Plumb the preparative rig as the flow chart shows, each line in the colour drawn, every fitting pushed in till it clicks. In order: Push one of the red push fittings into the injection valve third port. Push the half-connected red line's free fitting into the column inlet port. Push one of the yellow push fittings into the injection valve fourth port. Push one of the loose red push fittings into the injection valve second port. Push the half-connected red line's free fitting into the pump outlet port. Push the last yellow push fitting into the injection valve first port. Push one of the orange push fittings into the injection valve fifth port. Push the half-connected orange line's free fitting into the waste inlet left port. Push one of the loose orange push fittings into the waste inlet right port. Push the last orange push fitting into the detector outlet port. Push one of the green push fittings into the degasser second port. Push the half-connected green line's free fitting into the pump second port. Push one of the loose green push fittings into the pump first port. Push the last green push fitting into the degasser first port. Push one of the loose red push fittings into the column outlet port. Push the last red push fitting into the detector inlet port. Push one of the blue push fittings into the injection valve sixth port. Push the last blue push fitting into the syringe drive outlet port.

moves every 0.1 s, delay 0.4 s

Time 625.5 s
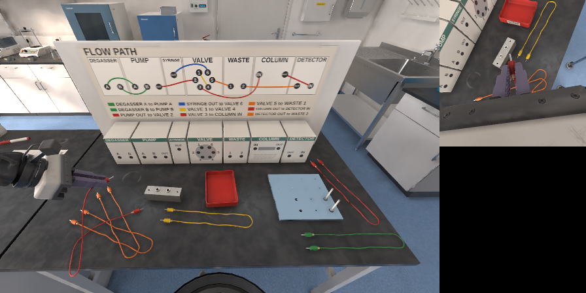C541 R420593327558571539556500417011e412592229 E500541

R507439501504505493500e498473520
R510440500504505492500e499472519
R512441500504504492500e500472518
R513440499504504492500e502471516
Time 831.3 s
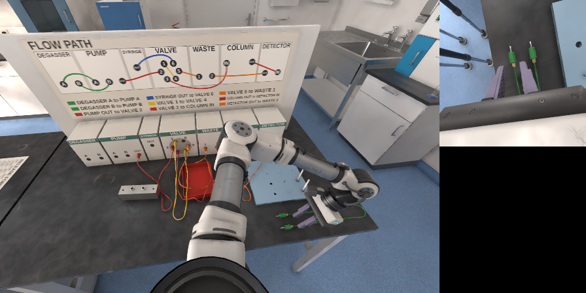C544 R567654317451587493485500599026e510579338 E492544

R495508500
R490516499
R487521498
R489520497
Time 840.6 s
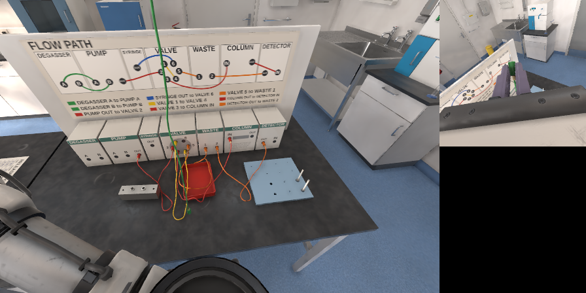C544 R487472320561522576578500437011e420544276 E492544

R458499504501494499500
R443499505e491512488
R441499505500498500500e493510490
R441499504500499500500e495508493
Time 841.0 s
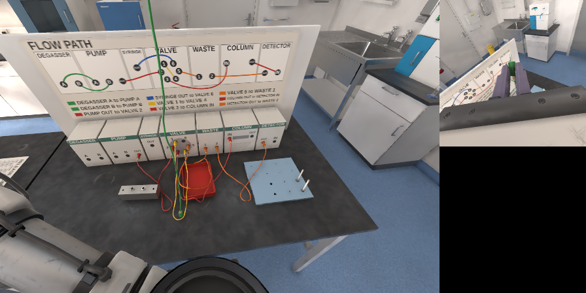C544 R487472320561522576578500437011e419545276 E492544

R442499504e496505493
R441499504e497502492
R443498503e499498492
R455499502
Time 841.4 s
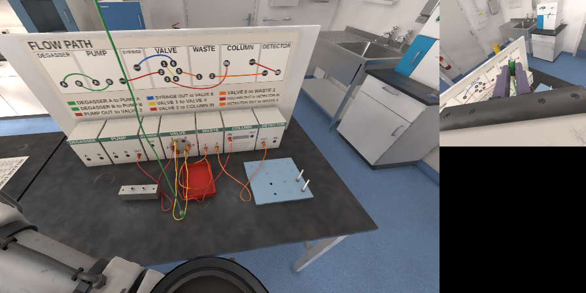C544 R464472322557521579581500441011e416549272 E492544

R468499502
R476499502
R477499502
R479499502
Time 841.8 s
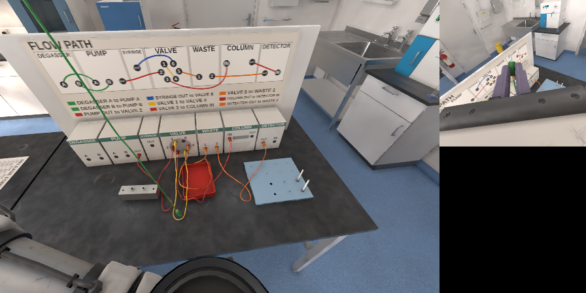C544 R440471323557521579581500441011e415549269 E492544

R480499501
R481499501
R481500501
R488500501
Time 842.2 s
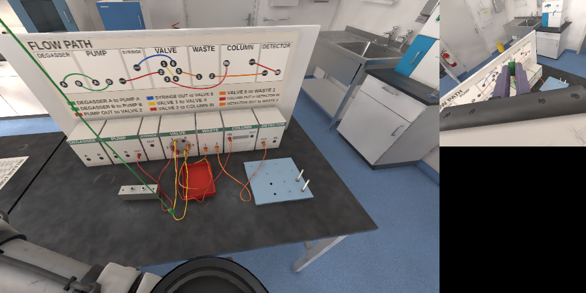C544 R430471324557521579581500442011e416546268 E492544

R495500501
hold
hold
hold
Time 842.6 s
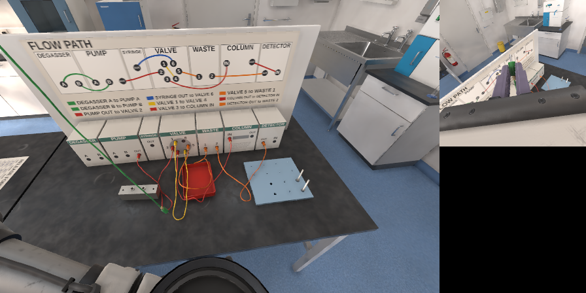C544 R422471324557521579581500442011e417544267 E492544

hold
R500502500
R500513500499498501500
R500526500498497502500e488524489
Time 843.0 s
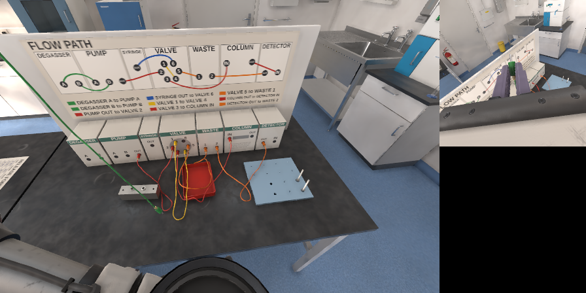C544 R422471324557521580581500442011e417544267 E492544

R500535500496496502500e485529480
R500536499496497502500
R500529499497497502500
R500520500
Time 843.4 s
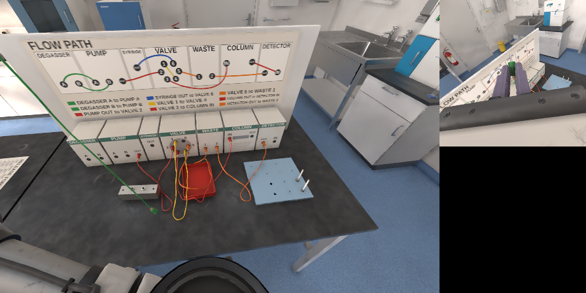C544 R422474324555522580582500443011e414549266 E492544

R500513500498499501500
R500509500
R500507500499499501500
R500507500499499501500
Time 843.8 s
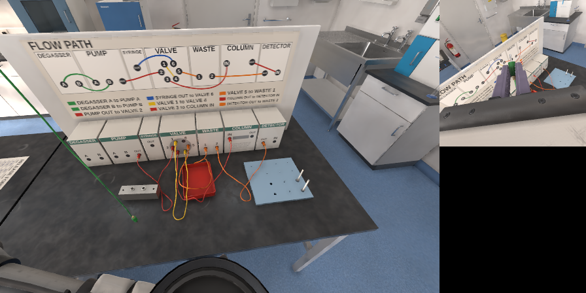C544 R422487324550527582585500448011e411559262 E492544

R500507500
R500508500499499500500
R499508500499499500500
R499507500
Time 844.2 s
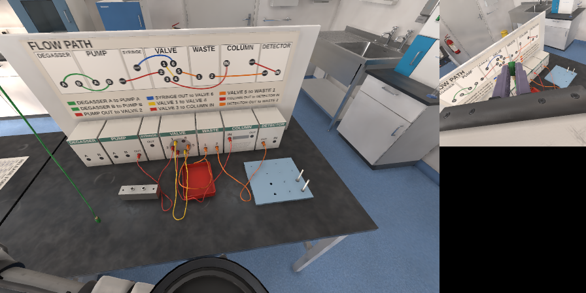C544 R422491324549529582586500449011e410562261 E492544

R500507500499499501500
R501508500
R501510500499499501500
R500513501498499501500
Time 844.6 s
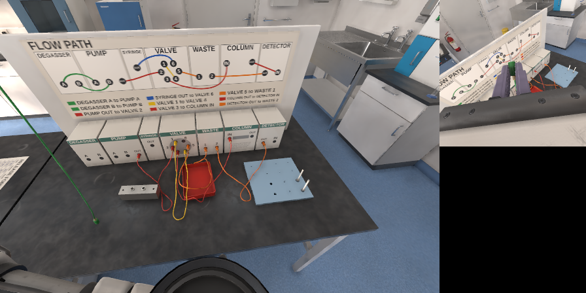C544 R422494324548530582586500450011e410564261 E492544

R496521503497498501500e497513492
R492531507496497502500e496518484
R483538514495495502500e497521482
R476542522494494503500e498519489
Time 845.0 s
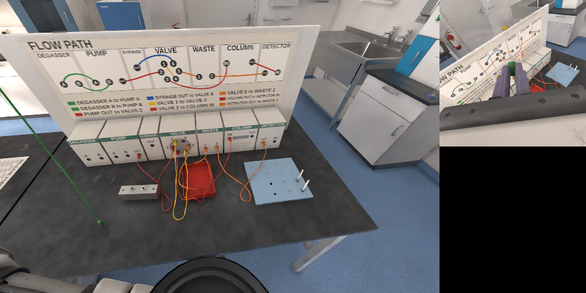C544 R422498324547532583587500451011e409567260 E492544

R471543527493493503500
R470543528493493503500
R470546527493493503500
R471546527493493503500
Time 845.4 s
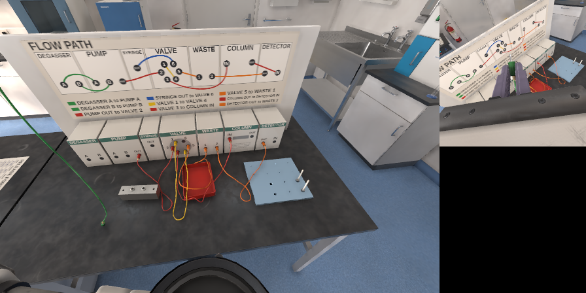C544 R417510329541538583590500456011e408574255 E492544

R473548525493493503500e501519500
R474550522493493503500e501519497
R475553517493493503500
R477554514493493502500
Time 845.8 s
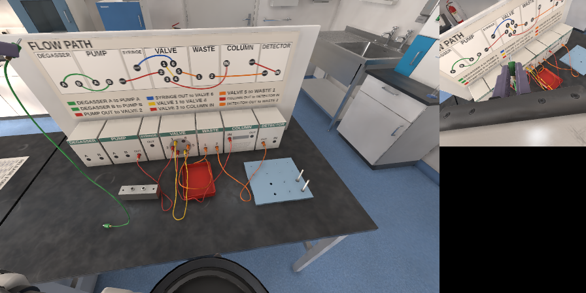C544 R405529340532547582593499464011e408583257 E492544

R480556511493493502500
R481557510492493502500e504525494
R482557509492493502500e504522494
R482556510493493502500e505522496
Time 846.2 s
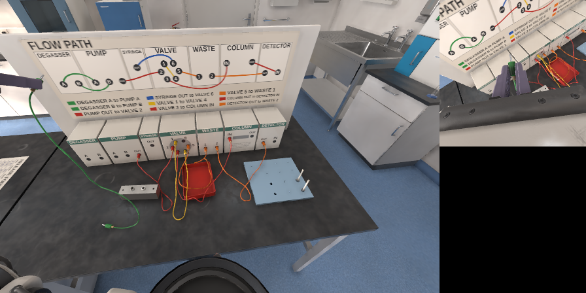C544 R394550348522556580596500473011e409592256 E492544

R482556510493493501500e506523498
R482557510493493501500e506521499
R483556509492493501500
R483555510492493501500
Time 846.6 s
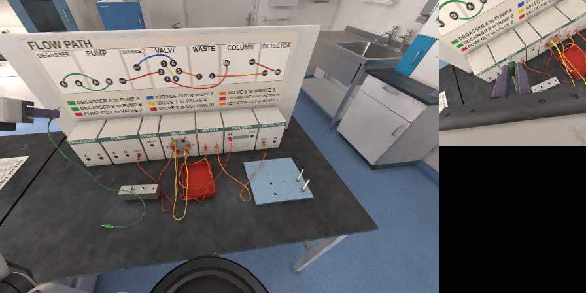C544 R387573352513565575599500483011e410602254 E492544

R483555511492493501500
R482556511493493500500
R483555513493493500500
R483555516493493500500
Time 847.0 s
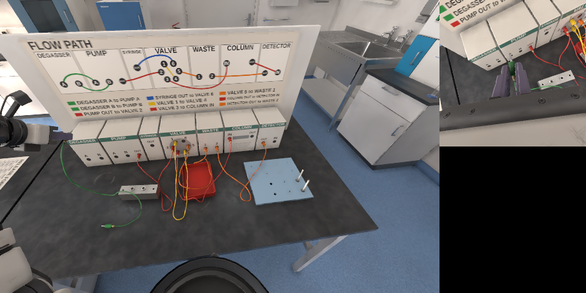C544 R379596356505572569600500493011e413610255 E492544

R484554520492493500500
R484553522493493500500
R487548523493493500500
R488543523494494500500
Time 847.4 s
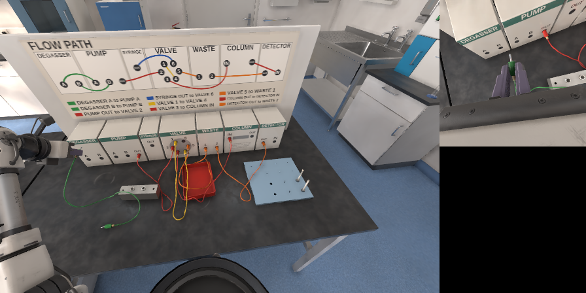C544 R372619362499579561600499502011e416616259 E492544

R491535523496496500500
R493529520498498501500
R496521516
R497514512
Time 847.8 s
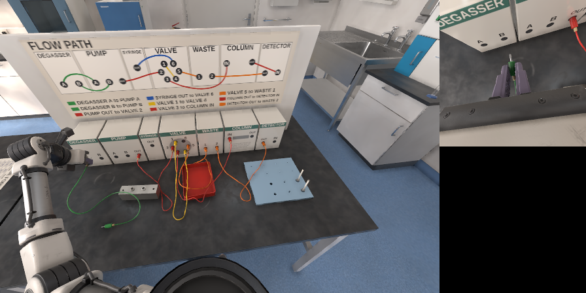C544 R366640370495585552599499511011e418616270 E492544

R499507507
hold
hold
hold
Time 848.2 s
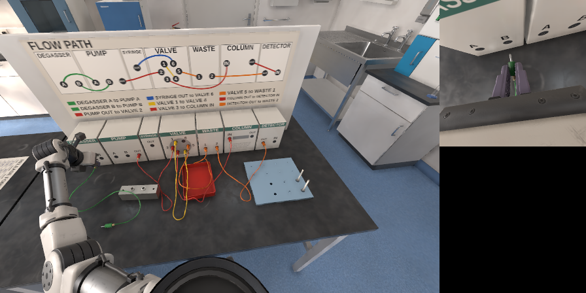C544 R364652378493587549599500514011e420615277 E492544

hold
Re495493496
Re490485491
Re487480489
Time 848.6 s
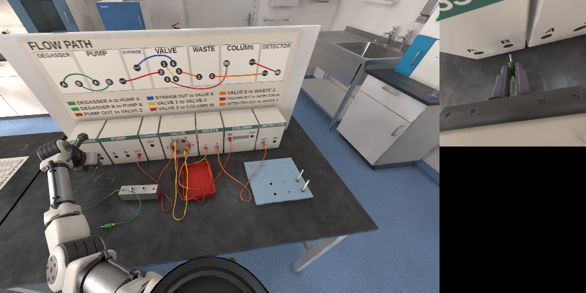C544 R363653379493587550599500514011e420615278 E492544

R500499500e488478490
Re489477492
Re491477493
Re491475495
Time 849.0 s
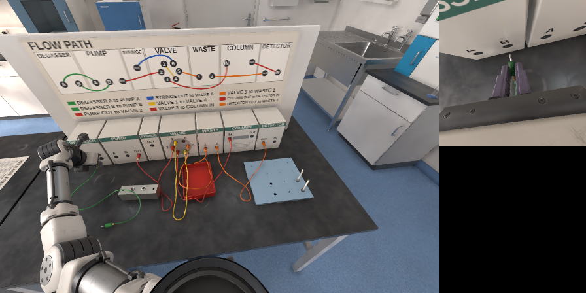C544 R363653379493587549599500514011e417611275 E492544

R500500500e492473497
Re494474497
Re495475500
Re496473502
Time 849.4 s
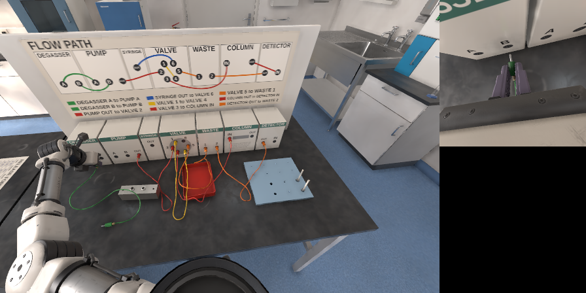C544 R364653379493587550599500514011e413601272 E492544

Re498472502
Re499479503
hold
hold
